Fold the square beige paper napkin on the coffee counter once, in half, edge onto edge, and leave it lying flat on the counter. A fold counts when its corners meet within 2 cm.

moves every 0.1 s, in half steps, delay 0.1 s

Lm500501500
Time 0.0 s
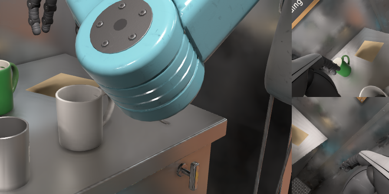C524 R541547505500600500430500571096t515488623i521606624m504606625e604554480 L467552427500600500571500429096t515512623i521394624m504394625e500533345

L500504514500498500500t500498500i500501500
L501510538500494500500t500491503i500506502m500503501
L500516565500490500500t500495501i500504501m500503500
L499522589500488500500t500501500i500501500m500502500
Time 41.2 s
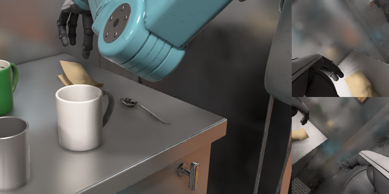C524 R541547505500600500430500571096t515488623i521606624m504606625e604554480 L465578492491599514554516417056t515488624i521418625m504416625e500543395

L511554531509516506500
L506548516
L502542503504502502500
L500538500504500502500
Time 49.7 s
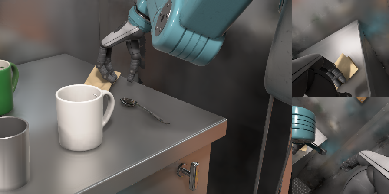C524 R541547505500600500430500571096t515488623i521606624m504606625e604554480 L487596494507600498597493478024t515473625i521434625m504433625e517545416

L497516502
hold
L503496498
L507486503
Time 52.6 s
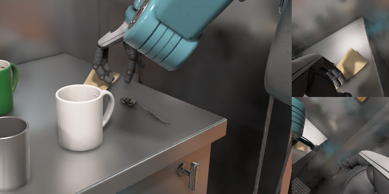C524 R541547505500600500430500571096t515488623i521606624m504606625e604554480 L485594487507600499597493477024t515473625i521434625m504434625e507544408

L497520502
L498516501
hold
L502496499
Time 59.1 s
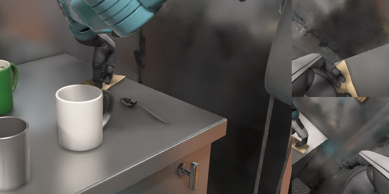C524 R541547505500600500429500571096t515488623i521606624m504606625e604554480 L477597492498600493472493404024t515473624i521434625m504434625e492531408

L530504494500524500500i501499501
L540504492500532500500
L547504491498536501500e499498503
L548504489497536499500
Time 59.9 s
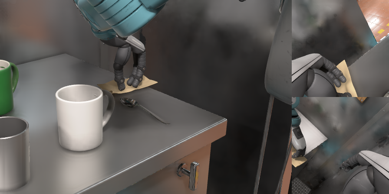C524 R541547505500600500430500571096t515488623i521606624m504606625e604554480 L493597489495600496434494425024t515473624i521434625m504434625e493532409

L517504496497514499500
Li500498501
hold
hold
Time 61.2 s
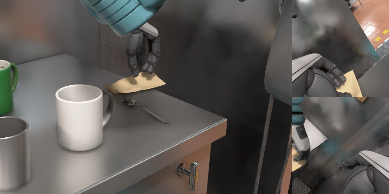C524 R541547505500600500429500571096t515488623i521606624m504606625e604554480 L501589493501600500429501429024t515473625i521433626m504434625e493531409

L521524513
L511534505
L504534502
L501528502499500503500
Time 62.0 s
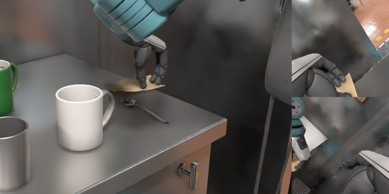C524 R541547505500600500429500571096t515488623i521606624m504606625e604554480 L504597494500600500429500429024t515473625i521434626m504434625e498534412

hold
hold
L503508501489500509500m500501500
L505510504481500518500t500496499i500502499m500502499
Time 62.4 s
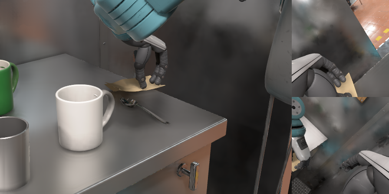C524 R541547505500600500430500571096t515488623i521606624m504606625e604554480 L504598495497600498429496429024t515473624i521433625m504434625e498533413

L506512506475500524500t501492499i500505499m500503499
L506512506473500525500t501491498m500503499
L505512504473500528500
L505512504473500528500t500495499i500502500m500502500
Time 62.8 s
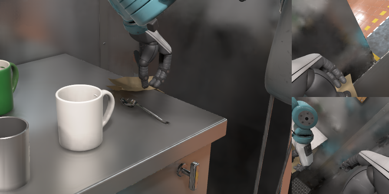C524 R541547505500600500430500571096t515488623i521606624m504606625e604554480 L504599495479596479432471433016t516468623i521438624m504436624e501529422

L505514504473500528500t500498500i500500501m500501500
L504514502472500526500t500500501i500499501e542468559
L503514501475500524500t500500501e543468558
L500512500480500521500t500500501m500499501
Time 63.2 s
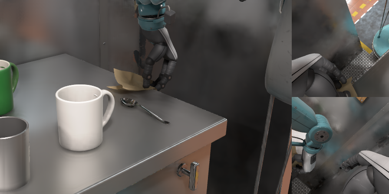C524 R541547505500600500430500571096t515488623i521606624m504606625e604554480 L505600495462584462440446441016t515469624i521438625m504438624e509523435

L499508498487498513500i500499500m500499501
L495506496
Lm500500501
hold
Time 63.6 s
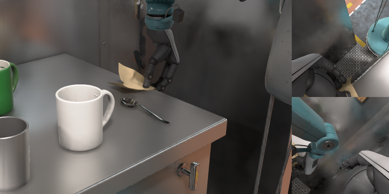C524 R541547505500600500430500571096t515488623i521606624m504606625e604554480 L505601495458580457444440443016t515469624i521437625m504439624e514522439

hold
hold
L495502496511500491500
L494500494520500479500
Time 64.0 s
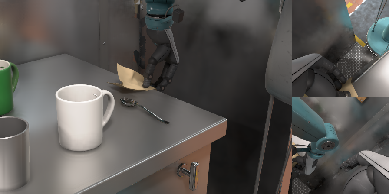C524 R541547505500600500429500571096t515488623i521606624m504606625e604554480 L505601496459582460442443442017t515470624i521437625m504439625e511522437

L493496493524500474500e437514441
L493496493526500473500
L493496493527500472500
L494496492527500472500
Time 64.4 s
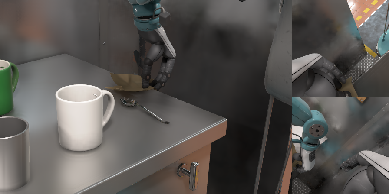C524 R541547505500600500429500571096t515488623i521606624m504606625e604554480 L504599495475594476434466434017t515470624i521437625m504438625e500526425

L492496491526500471500t500499500
L492496491526500471500
L492498491529500471500
L492498491529500471500
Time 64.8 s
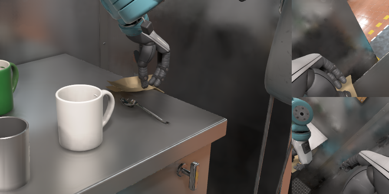C524 R541547505500600500429500571096t515488623i521606624m504606625e604554480 L504598495495600495429493430017t515469624i521437625m504438625e496530414

L492498491527500472500t500502500i500498500m500496500
L492500491527500472500t500504500i500497500m500495500
L492500491527500472500t500505500
L491500489527500472500t500505500
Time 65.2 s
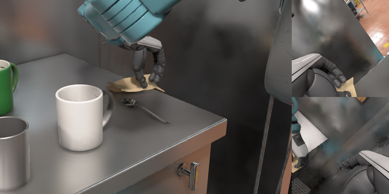C524 R541547505500600500429500571096t515488623i521606624m504606625e604554480 L503597494515598515430521431021t515470624i521434625m504434625e496535408

L491500489527500472500t500506501
L492500491526498473500
L496502493518498483500t500506501
hold
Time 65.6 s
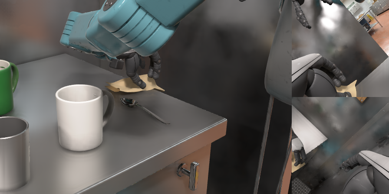C524 R541547505500600500430500571096t515488623i521606624m504606625e604554480 L502596493530590531436543436023t515472624i521434625m504433625e499538406

hold
hold
L500494500493502504500t500506501
L501480502486502512500
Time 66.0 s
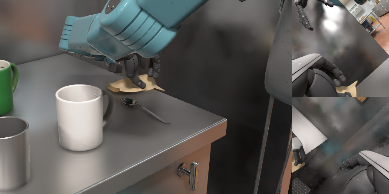C524 R541547505500600500430500571096t515488623i521606624m504606625e604554480 L502595493530591530436542436025t515474624i521434625m504433625e498538406

L498466504482500517500t500503501e469476487
L493460504480500521500t500498500
L482464502477500523500t500496500
L475472502478500522500
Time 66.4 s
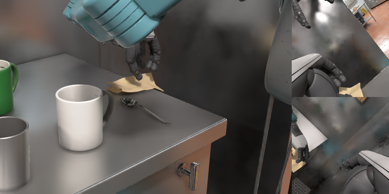C524 R541547505500600500429500571096t515488623i521606624m504606625e604554480 L500588493516597516431523431026t515475625i521434625m504433625e492532405

L481484501486500514500
hold
hold
hold
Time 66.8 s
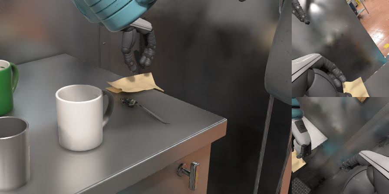C524 R541547505500600500430500571096t515488623i521606624m504606625e604554480 L497586493510599510430514430024t515473625i521434625m504433625e490529407

L508518512499500510500
L514538522498500518500
L517544522499498520500
L513542516499498520500
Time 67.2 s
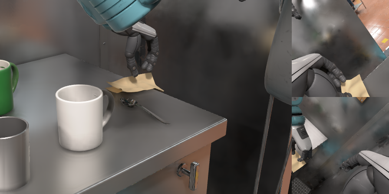C524 R541547505500600500430500571096t515488623i521606624m504606625e604554480 L499593496500600508429506430024t515473625i521434625m504433625e493530410

L507534507500500514500
L503526505497500509500
L505518504487498513500
L506512506478496522500
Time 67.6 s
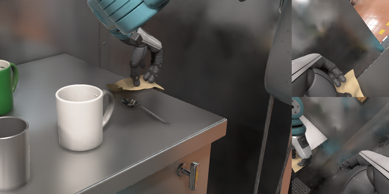C524 R541547505500600500430500571096t515488623i521606624m504606625e604554480 L500598498490599504430496429025t515474625i521434625m504433625e495531413

L506514506473496525500t500499500
L504514507472496526500
L503514505473496528500
L503514505473496528500t501498499
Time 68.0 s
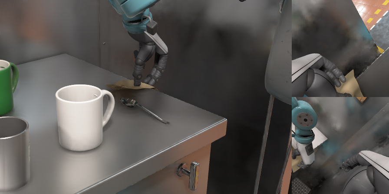C524 R541547505500600500430500571096t515488623i521606624m504606625e604554480 L501599498471594485435469431025t515474625i521434625m504434625e499527423

L502512503473496525500
L502512503477496523500t501497499
L501510502478496522500
L503508501483498518500
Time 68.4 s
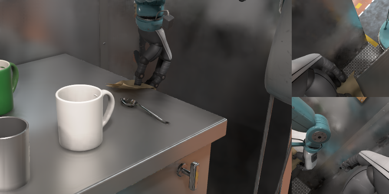C524 R541547505500600500430500571096t515488623i521606624m504606625e604554480 L500601498456584468444447436025t515474624i521434625m504434625e508523434

L502504499498500501500t501496500
L498498497515502483500e457506464
L494494492526504473500
L494494492527504472500
